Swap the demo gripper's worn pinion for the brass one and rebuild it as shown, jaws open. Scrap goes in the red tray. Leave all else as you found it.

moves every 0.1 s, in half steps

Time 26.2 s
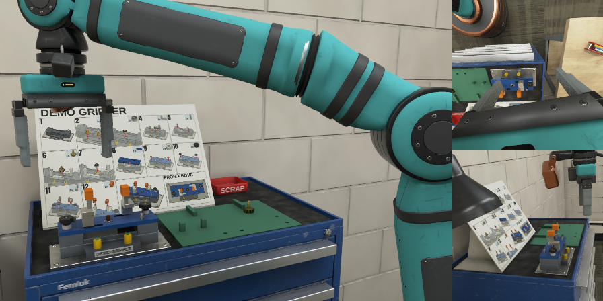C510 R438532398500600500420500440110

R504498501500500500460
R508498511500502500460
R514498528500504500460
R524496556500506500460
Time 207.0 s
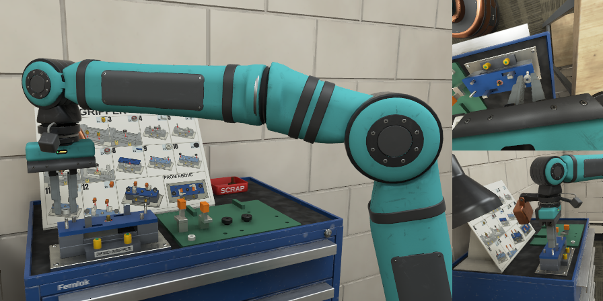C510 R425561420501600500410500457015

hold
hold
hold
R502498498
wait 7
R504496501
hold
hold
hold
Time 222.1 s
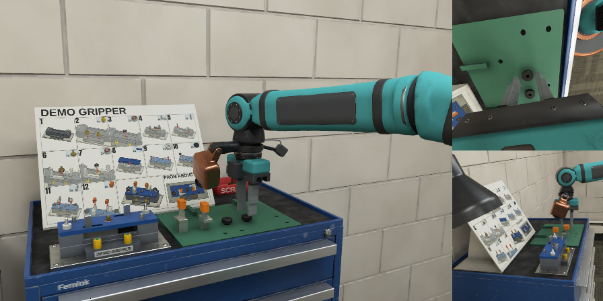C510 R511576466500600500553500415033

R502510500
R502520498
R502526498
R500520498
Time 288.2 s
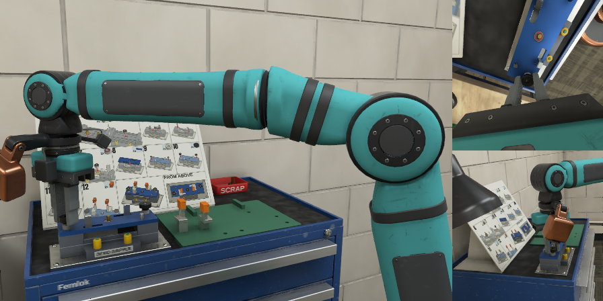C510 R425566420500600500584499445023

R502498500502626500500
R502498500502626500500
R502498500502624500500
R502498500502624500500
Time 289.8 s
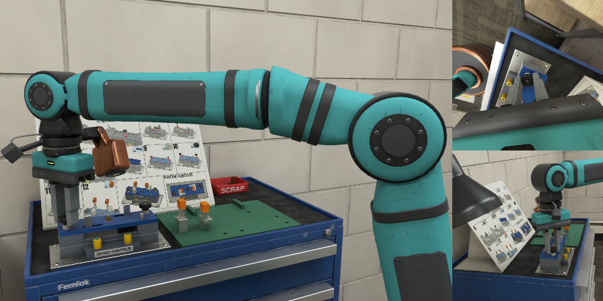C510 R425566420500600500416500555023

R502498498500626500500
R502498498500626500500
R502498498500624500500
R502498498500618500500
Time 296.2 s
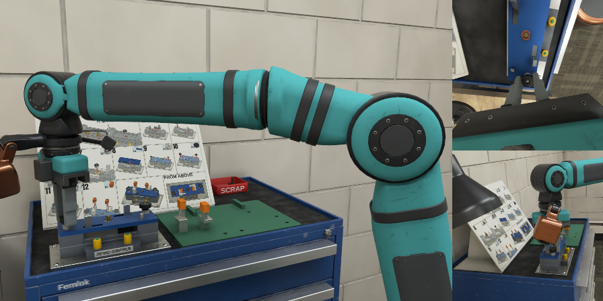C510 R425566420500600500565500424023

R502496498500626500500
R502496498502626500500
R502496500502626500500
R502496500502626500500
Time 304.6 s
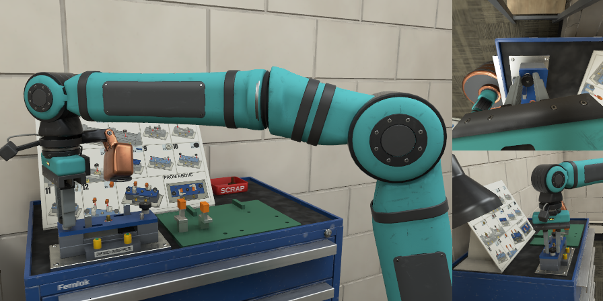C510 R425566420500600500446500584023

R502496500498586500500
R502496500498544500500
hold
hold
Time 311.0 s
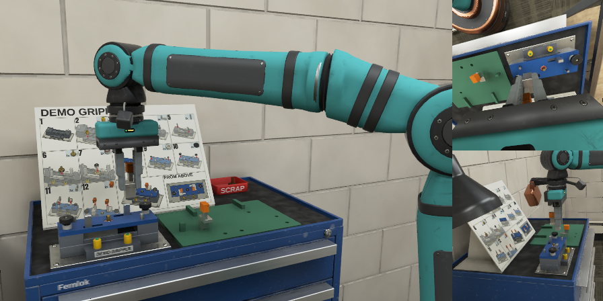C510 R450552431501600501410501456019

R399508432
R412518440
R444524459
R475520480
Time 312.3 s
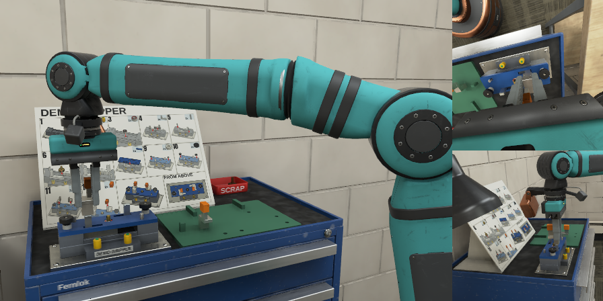C510 R435558422500600500410501456019

R502518500
R502518500
R504518501
R504518499
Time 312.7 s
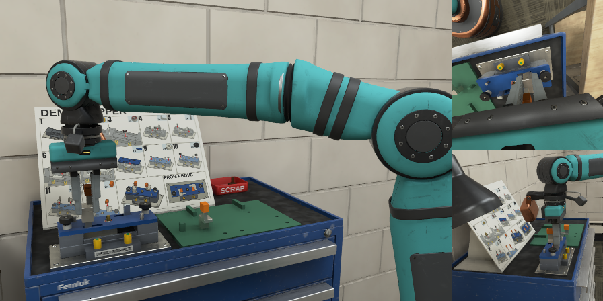C510 R435562422501600500410501456019

hold
hold
hold
R502500500
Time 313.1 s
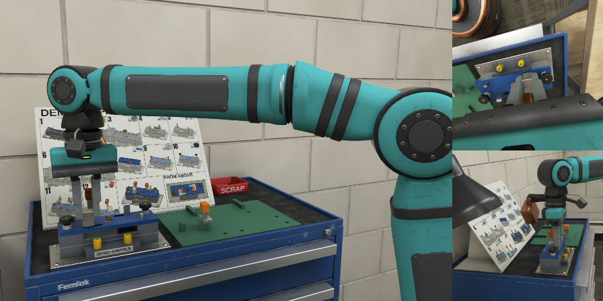C510 R435563422500600500410501456019

R502500500500500502514
R502500500500500502506
hold
hold
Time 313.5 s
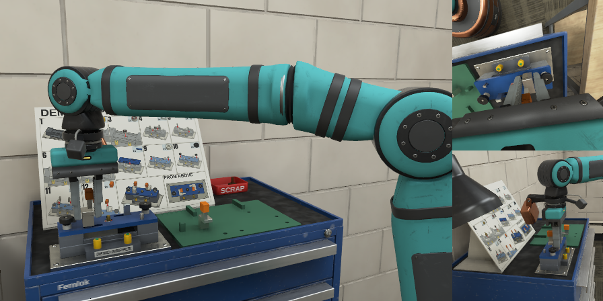C510 R435564422500600500410500456025

hold
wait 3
R502480498
R506460501
R519436509
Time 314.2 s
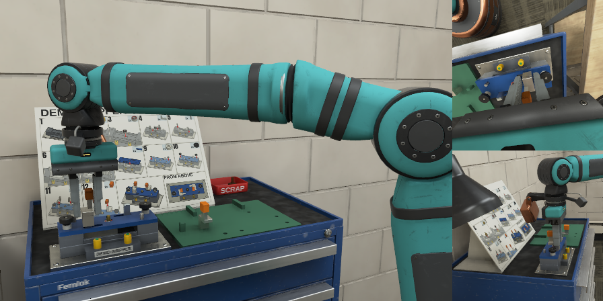C510 R435561422500600500410500456025

R537424522
R565434540
R589456556
R603478564
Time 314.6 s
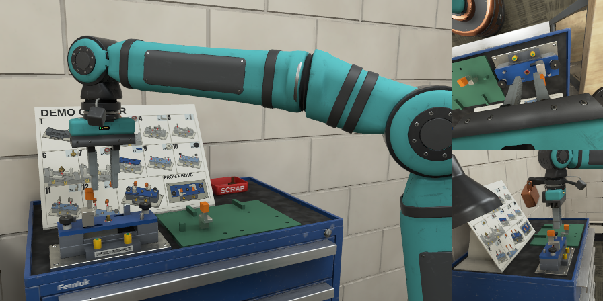C510 R444550428499600500410499456025

R609490567
R609496567500500498500
R609498569
R609500569
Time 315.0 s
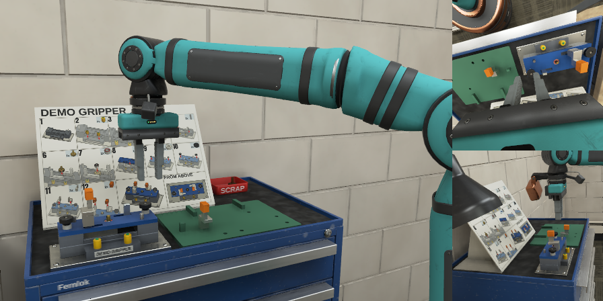C510 R463549440500600499410500456025

R607504567
R603518564
R594536559
R570556543
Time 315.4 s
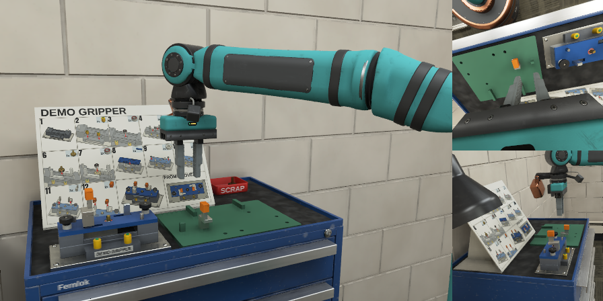C510 R481552452500600499410500456025

R542564527
R519558511
R508542503
hold
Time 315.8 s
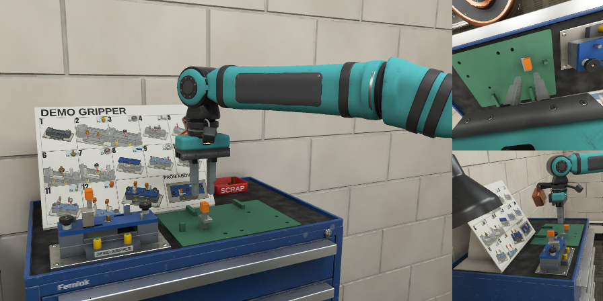C510 R486563455500600500410500456025

R502506498
hold
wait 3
R500498498
hold
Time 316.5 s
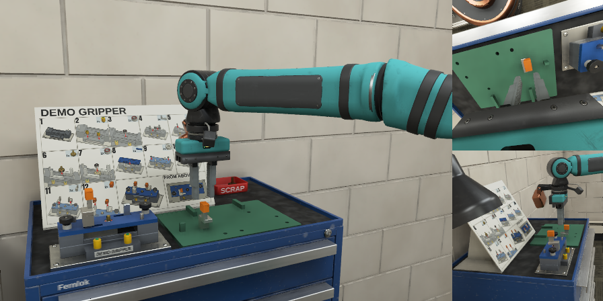C510 R486564455500600500410500456025

hold
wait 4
R502512498
R502526500
R502540500
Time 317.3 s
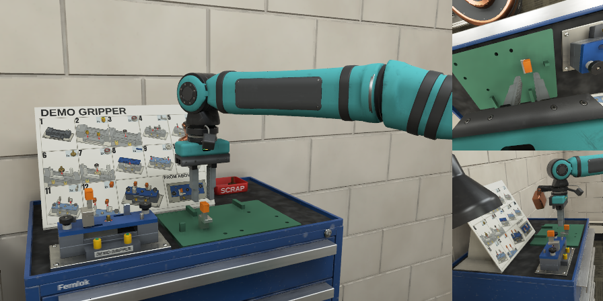C510 R486566455500600500410500456025

R502544500
R502548498
R502544498
R502530498
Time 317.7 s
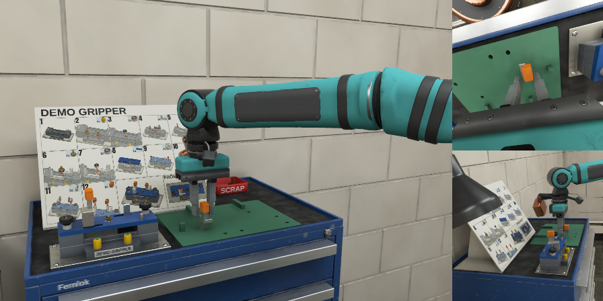C510 R486575455500600500410500456025

hold
R502502498
R502498498
hold
R502498498500500500475
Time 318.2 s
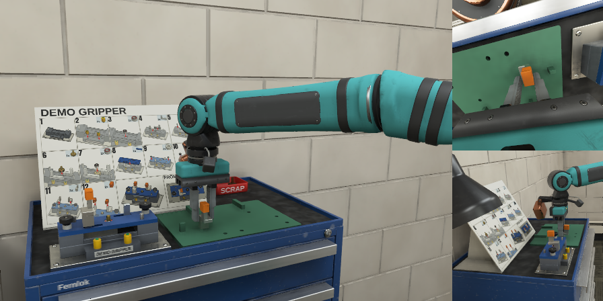C510 R486577455500600500410500456025

hold
hold
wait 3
R502484498
R502470498
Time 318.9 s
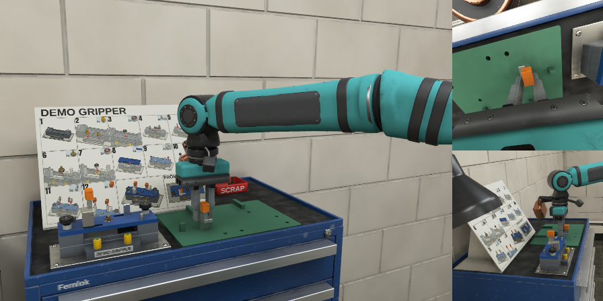C510 R486576455500600500410500456019

R502460498
R500456498
R490432497
R477410490
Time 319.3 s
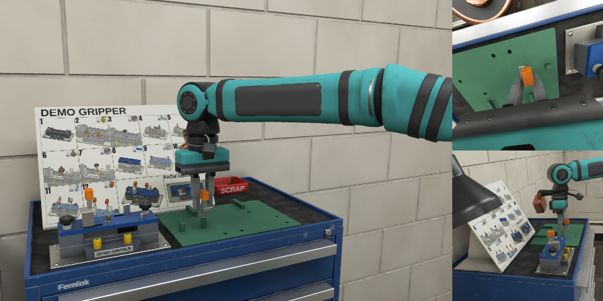C510 R486568455500600500410500456019

R452406481
R428422471
R405450461
R391474457
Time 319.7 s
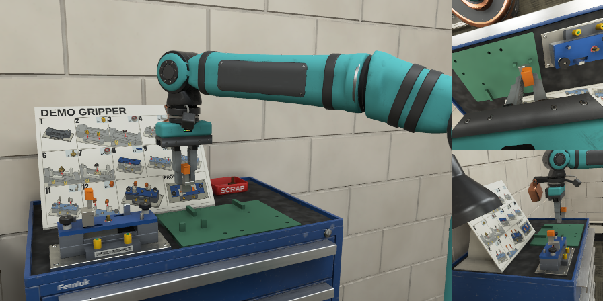C510 R475554451501600500410501456019

R388490454
R387498456
R399508460
R416518467
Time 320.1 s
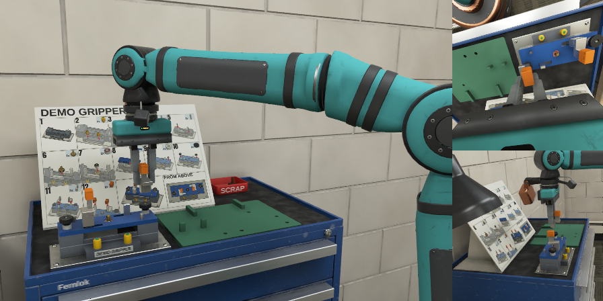C510 R454553443501600500410501456019

R449522478
R479518489
R498510498
hold
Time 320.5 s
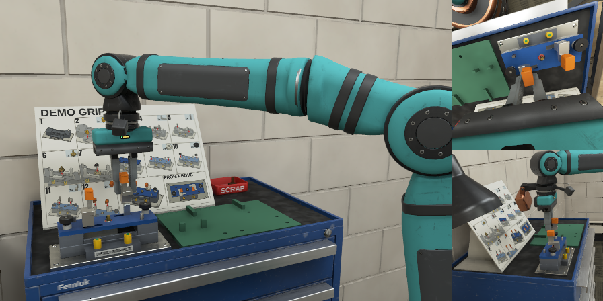C510 R448557441501600500410500456019

hold
R502500498
R504502499
R504508499
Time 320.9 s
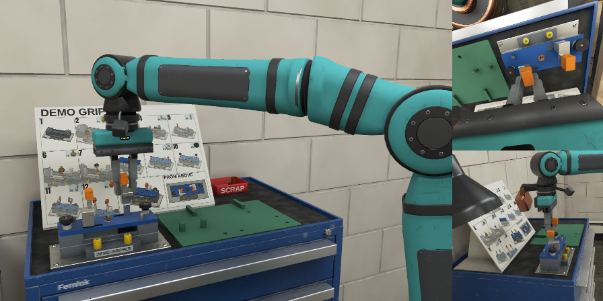C510 R448558440500600500410500456019

R504514501
R504518501
R502520500
R502518498
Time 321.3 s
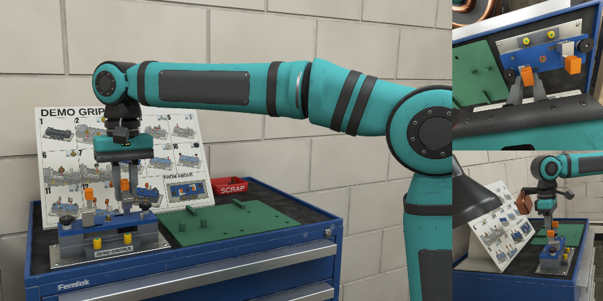C510 R448561441500600500410500456019

R502518498
hold
hold
R504500501
hold
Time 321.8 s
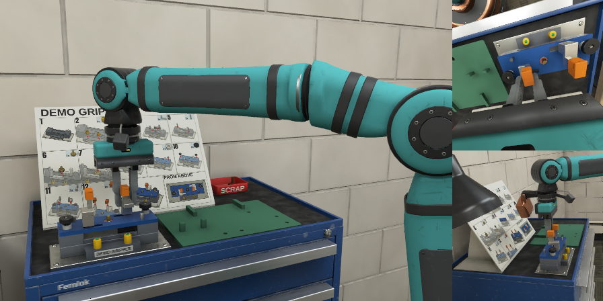C510 R448563440500600500410500456019

hold
R502500498500500500514
R502500498500500500506
hold
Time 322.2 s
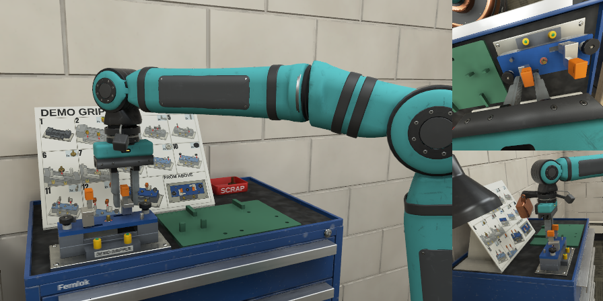C510 R448564440500600500410500456025

R504498501
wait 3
R502480498
R502460498
R502444500
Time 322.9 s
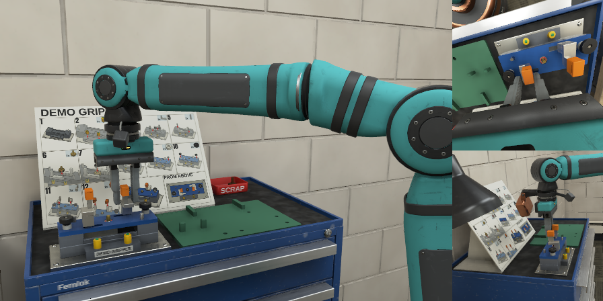C510 R448561440500600500410500456025

R504436501
R502432498
R503426494
R500424476
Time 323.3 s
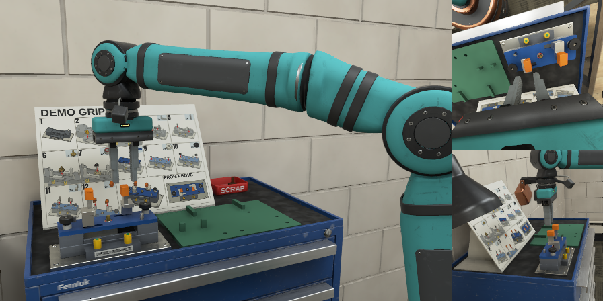C510 R448550440500600500410500456025

R500428460
R498448449
R499470453
R501488470
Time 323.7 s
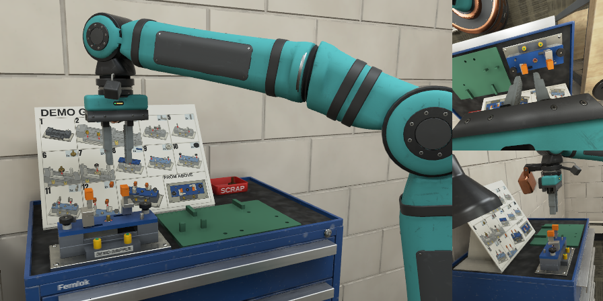C510 R447540433500600500410500456025

hold
hold
hold
hold
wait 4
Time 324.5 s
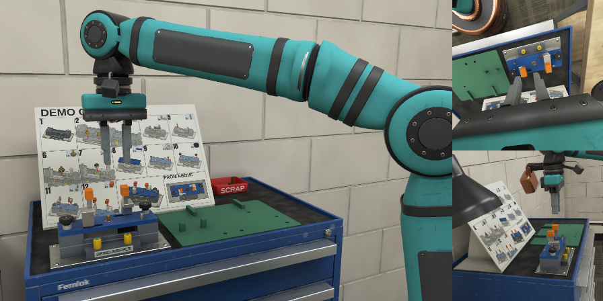C510 R447540431500600500410500456025

R504496501500500500540
R504496501500500500540
R504496501500500502540
R502498498500500502540
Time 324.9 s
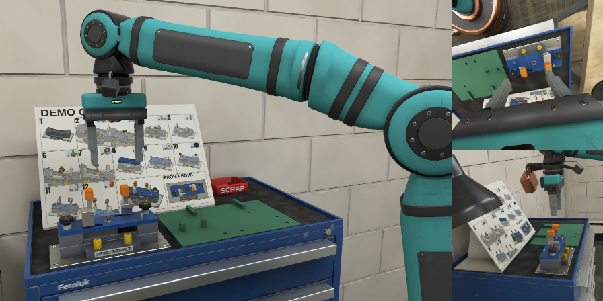C510 R447539431500600500410500456080

R504498499500500500530
hold
hold
hold
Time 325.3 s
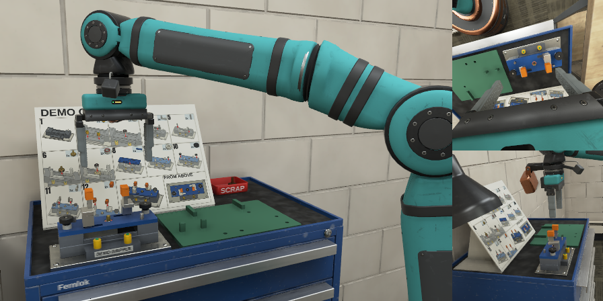C510 R447540431500600500410500456110

hold
hold
hold
hold
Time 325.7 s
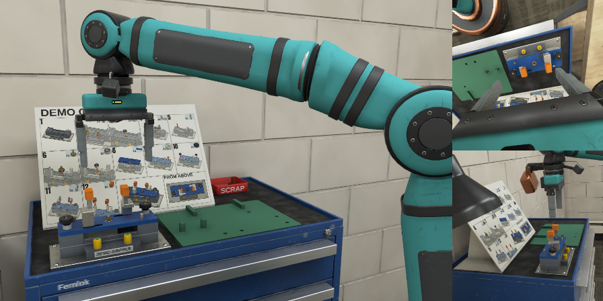C510 R447539431500600500410500456110

hold
hold
hold
hold
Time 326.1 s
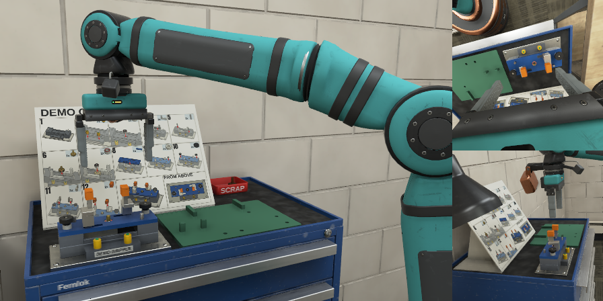C510 R447539431500600500410500456110

done
